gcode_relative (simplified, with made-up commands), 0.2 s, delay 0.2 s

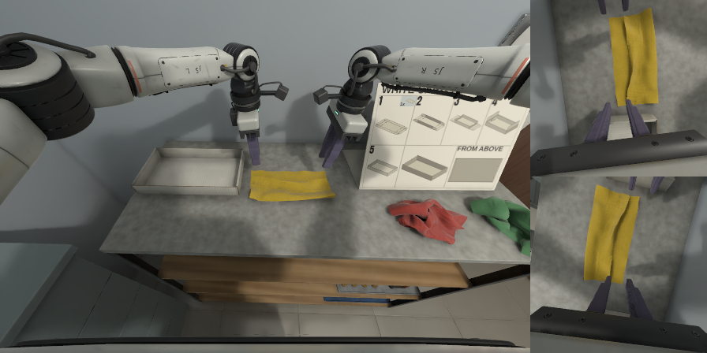R 557 -185 971, 0 9 -100, 100 4 0, 34. L 568 28 973, 1 -9 -100, -100 -5 -1, 34. Base. Head 0 49. Camera 148 0 1354, 66 0 -75, 0 -100 0

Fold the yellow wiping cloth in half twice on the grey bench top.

G4 P0
